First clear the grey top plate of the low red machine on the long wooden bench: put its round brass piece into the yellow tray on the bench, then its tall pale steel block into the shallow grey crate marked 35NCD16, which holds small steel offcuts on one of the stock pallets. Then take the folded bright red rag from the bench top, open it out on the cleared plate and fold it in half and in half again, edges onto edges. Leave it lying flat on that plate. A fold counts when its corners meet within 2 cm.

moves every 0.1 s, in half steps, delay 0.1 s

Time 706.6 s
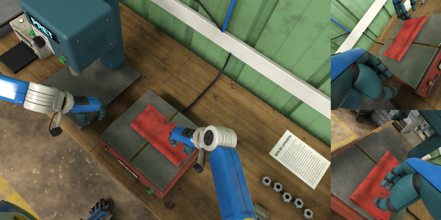C563 R530723334508600500423506563028t515526624i521568625m504568625e551659236 L456707350500600502413501451024t515473624i521434626m504433625e352649349

hold
hold
hold
hold
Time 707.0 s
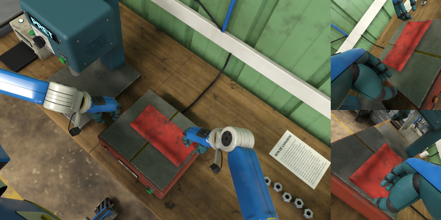C563 R537723334507600501423505563028t515526624i521568625m504568625e557659238 L463707350499600503413500451024t515473624i521434626m504433625e357647350

hold
hold
hold
hold
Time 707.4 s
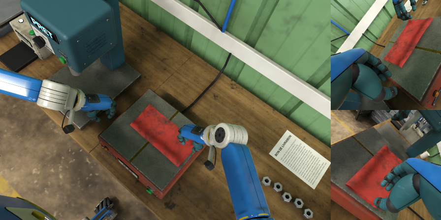C563 R535723336508600500423506563028t515526624i521568625m504568625e556659238 L461708352500600502413501451024t515473624i521434626m504433625e357648350

hold
hold
R497502500 L497498500
R500508500
